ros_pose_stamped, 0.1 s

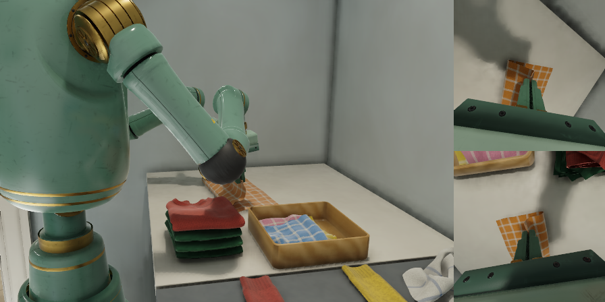R 421 -150 889, 16 1 -99, -95 27 -15, 3. L 486 70 888, 39 -4 -92, 89 -25 39, 3. Base. Camera -235 -983 1222, 58 78 -24, 81 -59 1
right_pose: {position: {x: 0.4209, y: -0.1496, z: 0.8894}, orientation: {x: -0.603, y: 0.793, z: -0.045, w: 0.065}}
right_gripper: {position: 0.0026}
left_pose: {position: {x: 0.4858, y: 0.0699, z: 0.8877}, orientation: {x: 0.776, y: 0.599, z: 0.146, w: 0.136}}
left_gripper: {position: 0.0025}
base: {forward: 0.0000, left: 0.0000, turn_left: 0.000}

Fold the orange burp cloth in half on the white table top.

right_pose: {position: {x: 0.4421, y: -0.1550, z: 0.8808}, orientation: {x: -0.603, y: 0.791, z: -0.066, w: 0.082}}
right_gripper: {position: 0.0047}
left_pose: {position: {x: 0.5064, y: 0.0646, z: 0.8791}, orientation: {x: 0.775, y: 0.596, z: 0.145, w: 0.152}}
left_gripper: {position: 0.0042}
